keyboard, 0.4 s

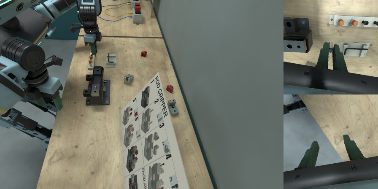R -277 482 349, -1 100 0, 98 1 -20, 56. L -211 551 766, 1 100 0, 8 -1 100, 10. Base. Camera 694, 7 75 65, 100 -9 0

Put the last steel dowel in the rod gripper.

L> d24 r13 s82 e4 x10
